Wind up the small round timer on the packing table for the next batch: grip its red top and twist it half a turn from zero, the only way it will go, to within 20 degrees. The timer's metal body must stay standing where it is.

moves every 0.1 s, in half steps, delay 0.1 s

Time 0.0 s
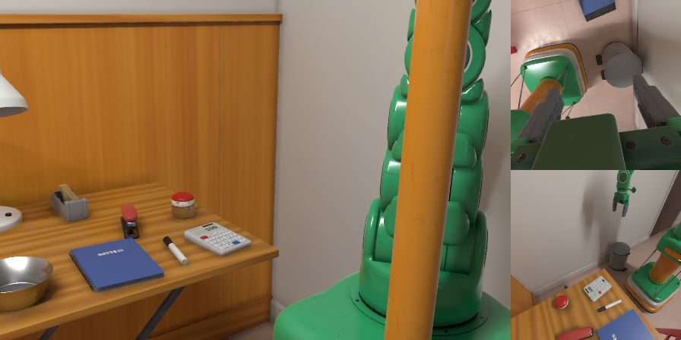C517 R594584548501600500582499558094e581464508

hold
R489498506500498500500
R471498516502496501500
R449500528502492501500
R429500537502488501500
R409500548503486503500
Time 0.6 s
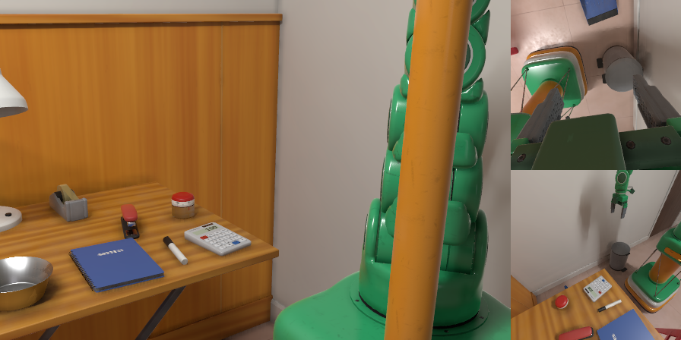C517 R584584554501600501578499562094e574464512

R393502556503484503500
R383504558503482503500
R383508558503482503500
R386510557504482506500
R386508557504482506500
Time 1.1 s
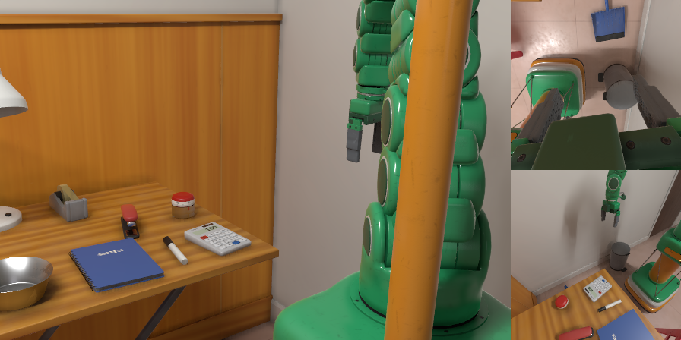C517 R551585572498600503566499575094e556468523

R390508557503484503500
R390512561505484504500
R390516563504482506500
R389518561504482506500
R388520558504482506500
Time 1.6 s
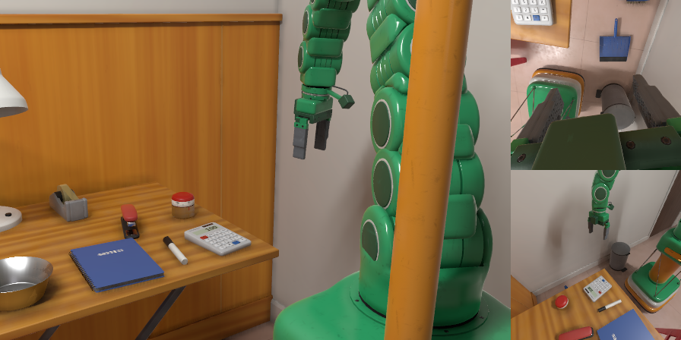C517 R524588587495600504554499584094e538475536

R386524553502482505500
R386524557504482506500
R389528559504482506500
R390526561504484506500
R392534558504484506500
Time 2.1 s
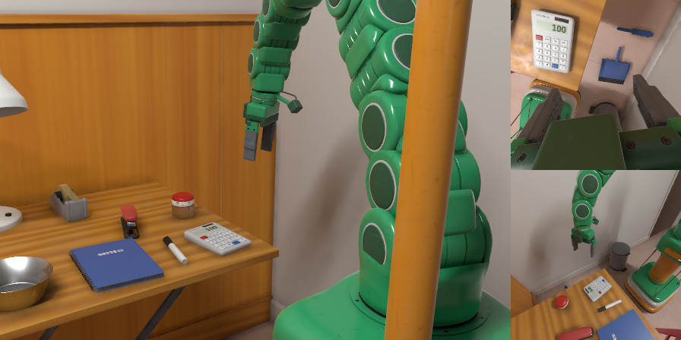C517 R494595603491599504540500592094e518488549

R393536556504482506500
R392538558504482506500
R399540552504484506500
R408544547504484506500
R416546544503486503500
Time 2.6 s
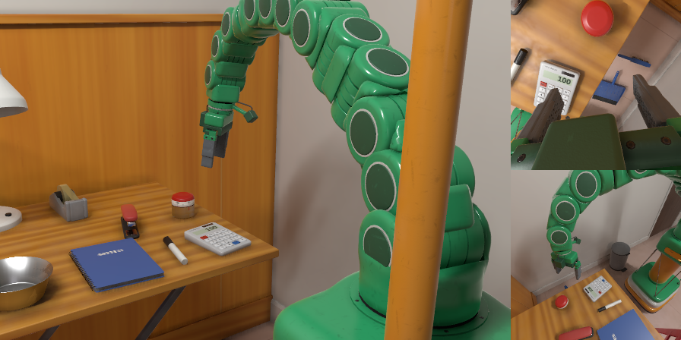C517 R466605618486599503524500597094e501508561

R425540542503488503500
R433538539504488506500e471578531
R445536531502490505500
R461528525503494503500
R479520513503496503500
